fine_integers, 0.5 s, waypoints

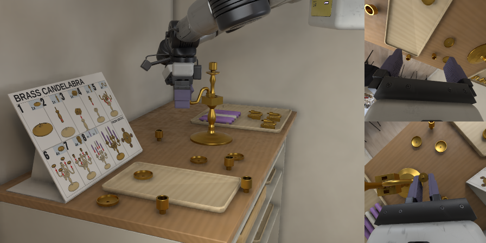R 475 -191 1052, -44 52 -73, 76 65 1, 17. L 467 130 1092, 0 0 -100, 0 -100 0, 94. Base. Camera 403 1200 1321, 6 -96 -26, -100 -6 1
47546,-19142,105246,-10065,-22203,-4113,1694,46666,12996,109225,-31412,-1,2,9400,0,0,0

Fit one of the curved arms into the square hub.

47563,-19156,104749,-9989,-22226,-4020,3103,46691,13001,109200,-31415,-1,1,9400,15,43,-4
